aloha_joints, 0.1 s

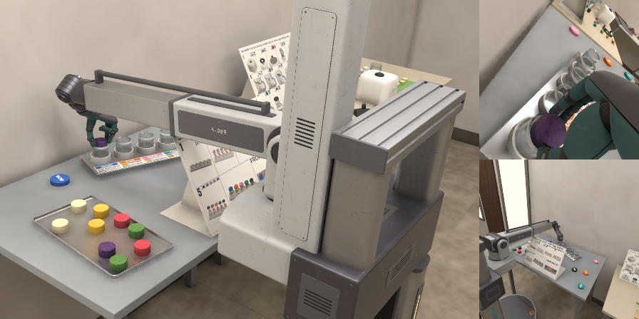R joints -1 85 307 -36 -93 102, 828 -98 87, -1 0 -100, -17 -98 1, 38, tips 15 13 123, 24 67 123, 7 65 123, -8 28 64, -17 31 56. Torso joints 711. Base. Camera -549 1120 914, 51 -74 -44, -80 -59 6
[-0.018, 1.477, 0.307, -0.636, -1.617, 1.776, 0.41, 0.015, 0.013, 0.123, 0.024, 0.067, 0.123, 0.007, 0.065, 0.123, -0.008, 0.028, 0.064, -0.017, 0.031, 0.056, 0.711, 0.000, 0.000, 0.000]

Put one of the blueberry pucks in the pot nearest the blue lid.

[-0.018, 1.477, 0.307, -0.635, -1.616, 1.776, 0.52, 0.015, 0.007, 0.122, 0.024, 0.075, 0.123, 0.007, 0.074, 0.123, -0.008, 0.029, 0.068, -0.016, 0.031, 0.057, 0.711, 0.000, 0.000, 0.000]
